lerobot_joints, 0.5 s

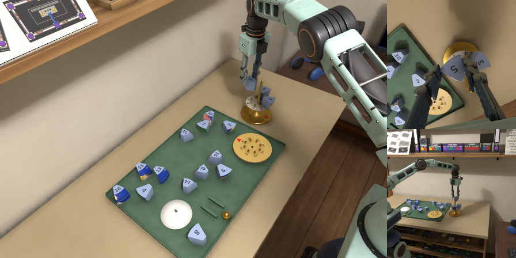R joints 27 64 -19 44 17 74 -22, 592 -381 172, 0 0 -100, -32 -95 0, 43. Torso joints 431. Base. Camera 198 425 791, 45 -53 -72, -78 -63 -3
{"j1.pos": 27.3, "j2.pos": 63.7, "j3.pos": -18.7, "j4.pos": 44.0, "j5.pos": 17.3, "j6.pos": 74.5, "j7.pos": -21.9, "grip.pos": 31, "t1.pos": 430.7, "forward.pos": 0.0, "left.pos": 0.0, "turn_left.pos": 0.0}

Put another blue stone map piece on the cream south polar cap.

{"j1.pos": 27.0, "j2.pos": 65.7, "j3.pos": -18.1, "j4.pos": 46.5, "j5.pos": 17.4, "j6.pos": 69.7, "j7.pos": -22.3, "grip.pos": 24, "t1.pos": 430.7, "forward.pos": 0.2, "left.pos": 0.0, "turn_left.pos": 0.0}
